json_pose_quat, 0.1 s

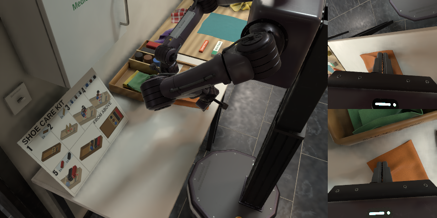R 464 -32 785, 22 -16 -96, -21 -97 11, 2. L 242 -65 786, 4 -51 -86, 34 82 -46, 2. Base. Camera 51 874 1781, 27 -61 -74, -91 -41 0
{"right": {"position": [0.464, -0.032, 0.785], "rotation": [0.069, 0.986, -0.097, 0.119], "gripper": 0.002}, "left": {"position": [0.242, -0.065, 0.786], "rotation": [0.063, 0.160, 0.952, -0.255], "gripper": 0.002}, "base": [0.000, 0.000, 0.000]}

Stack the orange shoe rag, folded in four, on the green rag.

{"right": {"position": [0.465, -0.031, 0.786], "gripper": 0.010}, "left": {"position": [0.242, -0.066, 0.786], "rotation": [0.066, 0.161, 0.952, -0.253], "gripper": 0.010}}
